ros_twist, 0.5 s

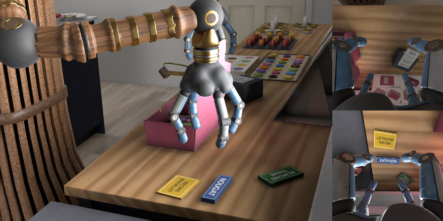R 720 -313 962, 0 0 -100, 71 71 0, 109, tips 0 -64 179, 65 0 179, 0 64 179, -65 0 179. L 524 323 1005, 0 0 -100, -71 71 0, 152, tips 0 86 179, 87 -1 178, 0 -86 179, -86 0 179. Base. Camera 1069 -1338 1411, -38 86 -34, 92 39 -5

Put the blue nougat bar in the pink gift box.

right_twist: {linear: {x: -0.003, y: 0.000, z: 0.002}, angular: {x: 0.00, y: 0.00, z: 0.00}}
right_gripper: {position: 0.110}
right_thumb: {thumb_x: 0.000, thumb_y: 0.000, thumb_z: 0.000}
right_index: {index_x: 0.000, index_y: 0.000, index_z: 0.000}
right_middle: {middle_x: 0.000, middle_y: 0.000, middle_z: 0.000}
right_ring: {ring_x: 0.000, ring_y: 0.000, ring_z: 0.000}
left_twist: {linear: {x: -0.003, y: 0.000, z: 0.002}, angular: {x: 0.00, y: 0.00, z: 0.00}}
left_gripper: {position: 0.152}
left_thumb: {thumb_x: 0.000, thumb_y: 0.000, thumb_z: 0.000}
left_index: {index_x: 0.000, index_y: 0.000, index_z: 0.000}
left_middle: {middle_x: 0.000, middle_y: 0.000, middle_z: 0.000}
left_ring: {ring_x: 0.000, ring_y: 0.000, ring_z: 0.000}
cmd_vel: {linear: {x: 0.041, y: 0.000}, angular: {z: 0.000}}
